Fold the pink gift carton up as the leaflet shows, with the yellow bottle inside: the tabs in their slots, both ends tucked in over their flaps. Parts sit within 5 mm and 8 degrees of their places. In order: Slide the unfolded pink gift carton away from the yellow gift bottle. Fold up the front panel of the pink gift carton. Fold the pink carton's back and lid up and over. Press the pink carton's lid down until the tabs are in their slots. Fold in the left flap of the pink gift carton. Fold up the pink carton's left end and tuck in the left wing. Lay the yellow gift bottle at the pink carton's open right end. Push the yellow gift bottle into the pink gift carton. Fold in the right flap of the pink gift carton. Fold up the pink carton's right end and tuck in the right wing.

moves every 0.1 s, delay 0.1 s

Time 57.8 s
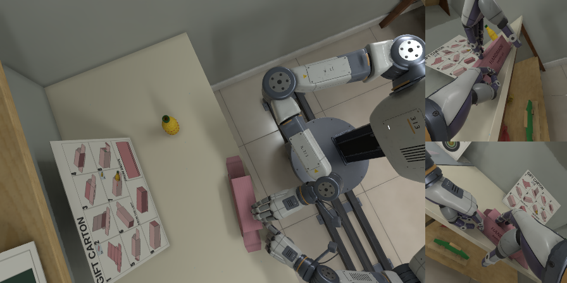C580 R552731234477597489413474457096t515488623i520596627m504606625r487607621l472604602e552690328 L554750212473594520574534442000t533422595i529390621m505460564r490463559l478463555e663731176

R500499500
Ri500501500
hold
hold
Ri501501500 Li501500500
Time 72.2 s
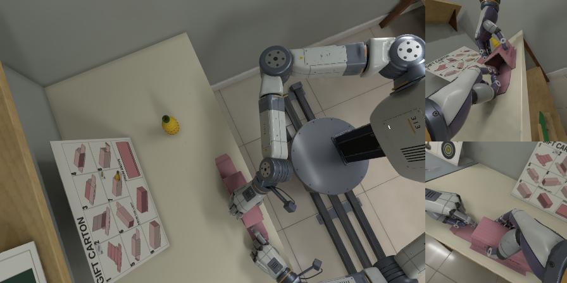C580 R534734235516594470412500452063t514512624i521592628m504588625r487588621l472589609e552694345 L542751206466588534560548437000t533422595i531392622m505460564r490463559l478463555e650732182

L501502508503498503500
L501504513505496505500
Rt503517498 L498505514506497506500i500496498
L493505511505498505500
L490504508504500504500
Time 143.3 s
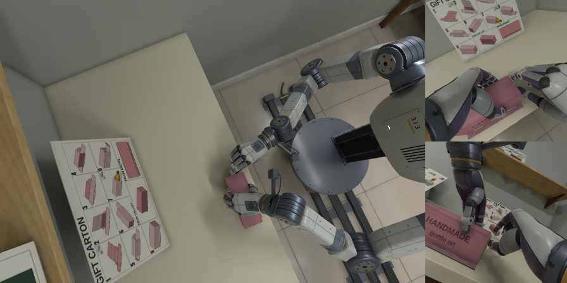C580 R521731267436555446450417474011t518528624i515565625m506544573r490540566l478539559e607753364 L526733251492594533597500526064t515492624i521409628m504416625r488415622l472414609e618723202

R489492527512500505500t498500500l501500500
R493494517507500503500t496498500
hold
R499500501
hold
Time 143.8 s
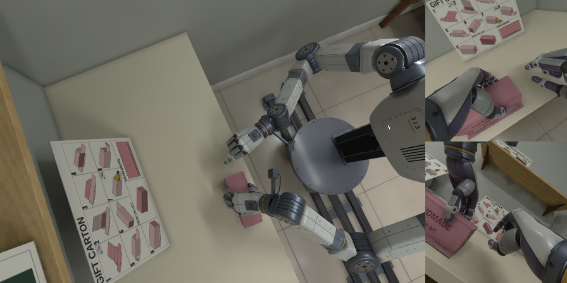C580 R517729276433558453455419464011t516529624i515565625m506543574r490540566l479539559e600745377 L525733251492594533597500526064t515491624i521409628m504416625r488415622l472414609e618723202

hold
hold
R498490506504496496500t499493500i499507500 Lt500489500m500510499
R497481513508492492500t499481500i499519500 Lt500496500m500503500
R495475518511490490500t500470500i500530500 Lt500501500i500499500m500499500r500499500l500499500
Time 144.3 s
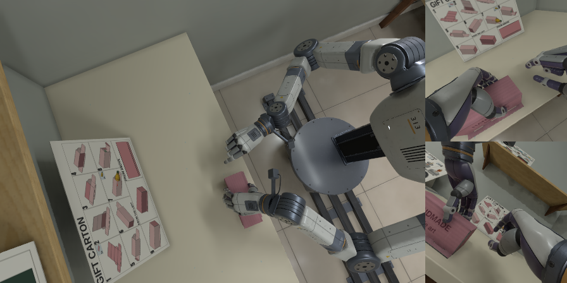C580 R517726278437561453453421460016t515525624i515569625m506543574r490540566l479539559e597743380 L525733251492594533597500526064t515492625i521409628m504415625r488415622l472414609e618723202

R497477518511490489500t500472500i500526500 L500498500499500499500t500503500i500497500m500497500r500496500l500498500
R497477517511491489500t500481500i500518499 L500481500498501499500t500505500i500496499m500495500r500494500l500496500
R497477517510491489500 L501461497497501499500t500520498i500492498m500478499r500480500l500486495
R496476518510491489500 L508455487496501500500i500491498m500480500
R496476518510491489500 L515461475496501499500t500513498i500489497m500486499l500489495
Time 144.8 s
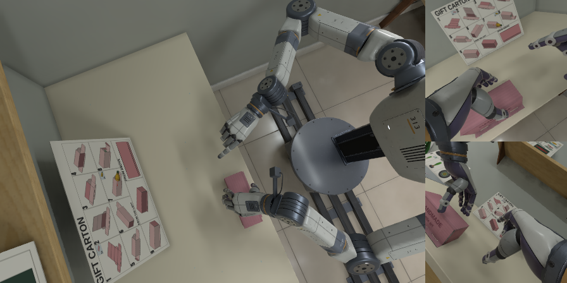C580 R516715287458580458449440438064t515493624i515601625m506543574r490540566l479539559e580710398 L526723250493595530597499525086t515505624i521406627m504401626r488401623l472404607e615719202

R497476516510491488500 L520471465496501499500i500492498r500496499l500494497
R498478514509491489500 L522477460496501499500i500496499
R500486509506493493500 L524482459496501499500i500498499e517490470
Re498493500 L524482459496502498500
L524482458496502498500
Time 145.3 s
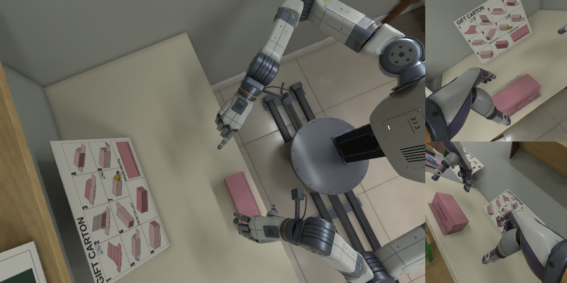C580 R516706295476591466450458424065t515493624i515601625m506543574r490540566l479539559e575693401 L537710232494597523597500523096t515512623i521395624m504393625r488393621l472396602e619712190

L524482458496501499500
R500500499 L524482458496501499500
L523482462497501499500
L515488475498501499500
hold
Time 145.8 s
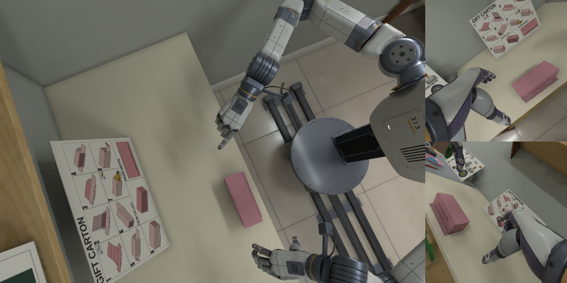C580 R516706294476591466450458424065t515493624i515601625m506543574r490540566l479539559e575692401 L548701211496599517598500521096t515512623i521395624m504393625r488393621l472396602e629707177

hold
hold
hold
hold
hold
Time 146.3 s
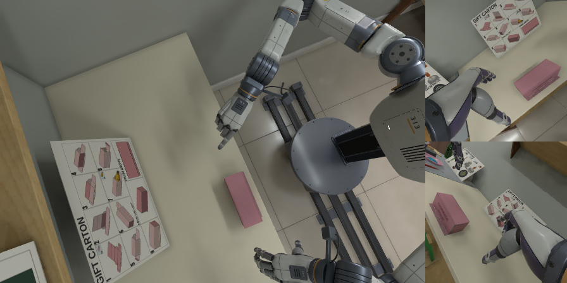C580 R516706294476591466450458424065t515493624i515601625m506543574r490540566l479539559e575692401 L549700210497599516598500521096t515512623i521395624m504393625r488393621l472396602e630706176

L500500500
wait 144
Rt507504501i501503499m500500502
Rt537526500i503513495m500501517r500499508l500500502
Rt557555486i507528486m498533547r498512538l499501517
Rt550579466i509534479m498586541r492557553l491524541
